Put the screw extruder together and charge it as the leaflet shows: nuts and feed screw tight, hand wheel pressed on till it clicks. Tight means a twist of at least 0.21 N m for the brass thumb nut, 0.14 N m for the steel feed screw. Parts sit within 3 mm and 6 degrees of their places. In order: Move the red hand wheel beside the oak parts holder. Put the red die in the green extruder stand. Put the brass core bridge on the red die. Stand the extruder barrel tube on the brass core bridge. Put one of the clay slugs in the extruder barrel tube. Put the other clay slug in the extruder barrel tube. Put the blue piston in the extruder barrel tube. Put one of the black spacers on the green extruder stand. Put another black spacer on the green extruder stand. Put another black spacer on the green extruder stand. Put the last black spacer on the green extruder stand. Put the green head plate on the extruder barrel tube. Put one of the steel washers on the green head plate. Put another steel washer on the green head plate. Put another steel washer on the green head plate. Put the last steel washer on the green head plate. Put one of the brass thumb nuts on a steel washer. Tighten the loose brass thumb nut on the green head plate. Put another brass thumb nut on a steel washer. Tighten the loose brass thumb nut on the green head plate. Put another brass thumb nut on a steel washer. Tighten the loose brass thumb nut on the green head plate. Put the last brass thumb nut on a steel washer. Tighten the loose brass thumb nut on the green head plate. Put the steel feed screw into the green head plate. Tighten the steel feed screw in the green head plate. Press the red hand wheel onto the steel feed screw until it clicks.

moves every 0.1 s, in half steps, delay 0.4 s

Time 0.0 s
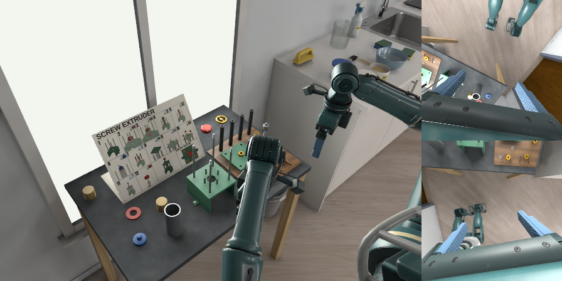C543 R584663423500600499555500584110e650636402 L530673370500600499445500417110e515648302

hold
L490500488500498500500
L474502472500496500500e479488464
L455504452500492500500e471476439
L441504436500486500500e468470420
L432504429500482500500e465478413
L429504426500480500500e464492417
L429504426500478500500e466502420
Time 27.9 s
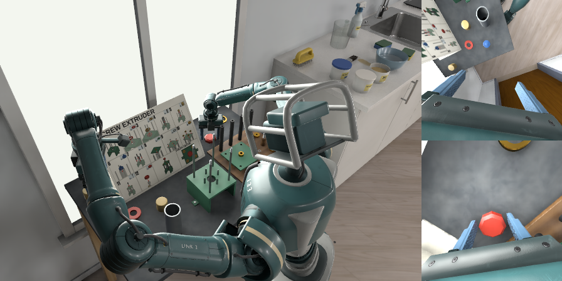C543 R506772547499600501600501506074e572687528 L429678396500600500507500400110e462648333

R500432500 L503566533500508500500
R506418503 L504582541500512500500
R528430517 L505590547500516500500
R552452532498500498500 L505590547500518500500e482524525
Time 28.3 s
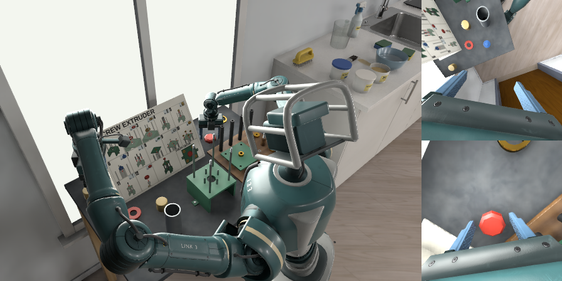C543 R506769547499600501600501506074e573684528 L429681398500600500505500400095e461649334

R564476541 L505590547500518500500e483522530
R564494541 L505592547500518500500
R552504532 L505594547502520500500
R537502524 L505592547502522500500
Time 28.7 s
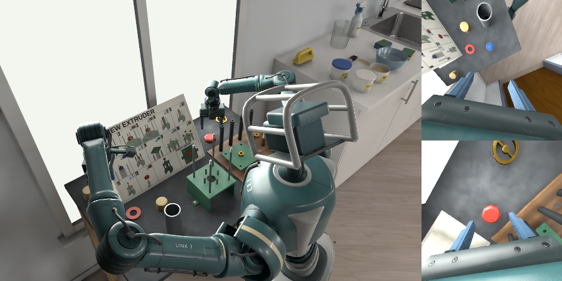C543 R510754549499600501600501506074e581680528 L430699407501600500495500400076e457655338

R518500513 L503590547500520500500
L503590547500520502500
L503592547500520502500e488536549
R500500500 L503592547502520500500e490540551
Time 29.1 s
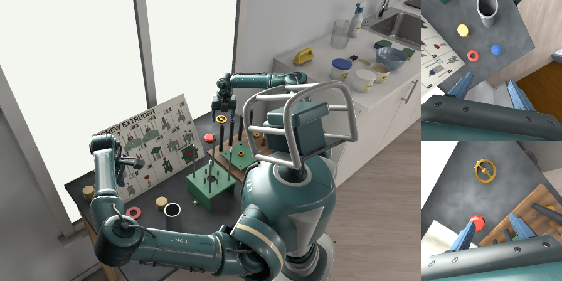C543 R521752556500600500600500506074e589681528 L431717416501600500483500402076e453660344

L505592545502518500500e492546551
L503592543500516500500e496548550
L504586539500512500500e498548548
L503578533500510502500e502544541
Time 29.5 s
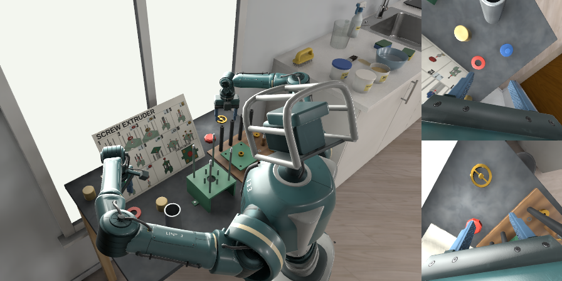C543 R524752558500600501600500506074e591682528 L432740428500600499466500406076e449671357

L501564520e504532529
L501546508502502500500
L500524502
hold
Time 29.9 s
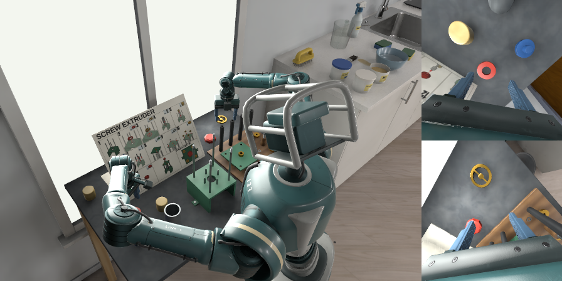C543 R524752558500600501600500506074e591682528 L433759437501600499455500411076e449681368

hold
hold
L500510502
L497520504
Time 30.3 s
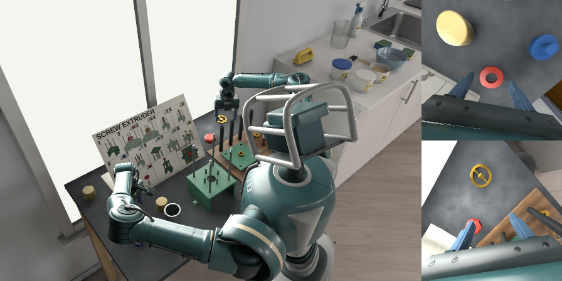C543 R524752558500600501600500506074e591682528 L433768439500600500454500411076e449685370

L498524502
L500520500
L500512500
hold
hold
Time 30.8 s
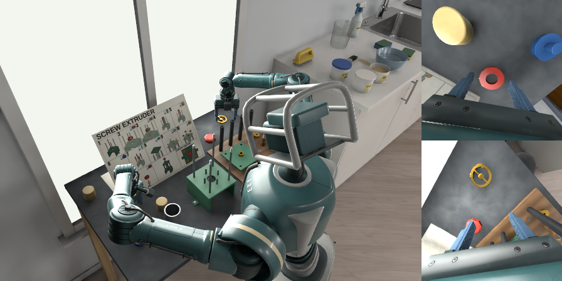C543 R524752558500600501600500506074e591682528 L433771439500600500454500411076e449687371

L500500500500500500460
L500500500500500500460
L500500500500500500460
L500500500500500500460
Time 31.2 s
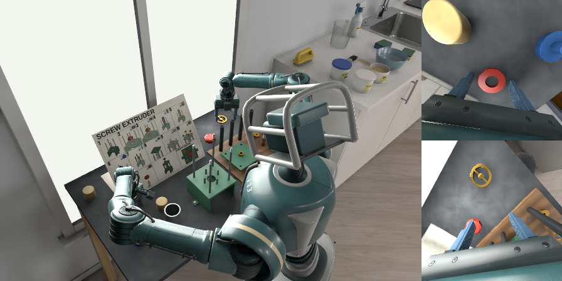C543 R524752558500600501600500506074e591682528 L433773439500600500454500411076e449688371

L500500500500500500490
L500500500500500500490
L500496500500500500490
L500476500
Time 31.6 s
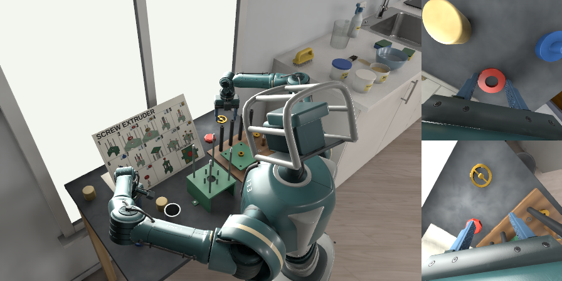C543 R524752558500600501600500506074e591682528 L433773439500600500454500411057e449688371

L500452500
L500430500
L502420500
L502428500
L500446500
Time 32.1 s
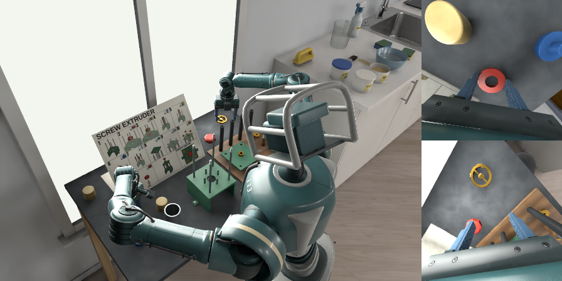C543 R524752558500600501600500506074e591682528 L433769439500600500454500411057e449685370

L500472500
L500492500
hold
hold
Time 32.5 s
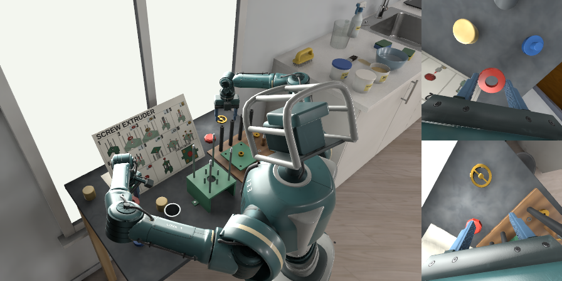C543 R524752558500600501600500506074e591682528 L433754439500600500454500411057e449678368

L500476500
L504450501500502500500
L524432500500508500500e507456491
L549430498500514500500
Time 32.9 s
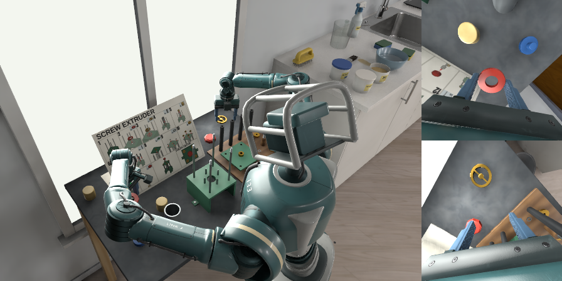C543 R524752558500600501600500506074e591682528 L433751439500600500454500411057e449677368

L571440497500522500500
L590458496498526500500
L598470497498530500500
L601474502500534500500
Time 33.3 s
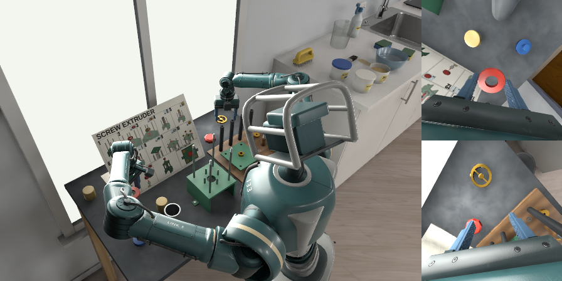C543 R524752558500600501600500506074e591682528 L438738439500600500449500414057e451669365

L600476508500536500500
L597478515498536500500e514476527
L593478525498536498500e518478541
L592478535500534498500e520484552
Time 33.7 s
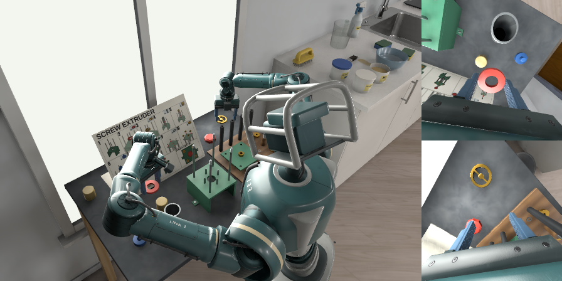C543 R524752558500600501600500506074e591682528 L458731438500600500431500428057e452663364

L588478544500534500500e525486561
L585478552500534500500e531488570
L582478559500534500500e537494575
L577480563500530500500e543496576
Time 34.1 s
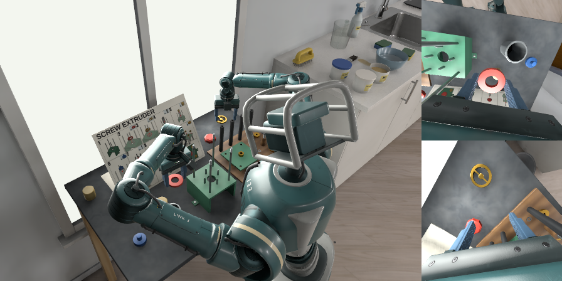C543 R524752558500600501600500506074e591682528 L479726443500600500414500449057e456659372

L572486560500524498500e544500570
L564496555500518498500
L543514535500512500500
L522526518502506500500
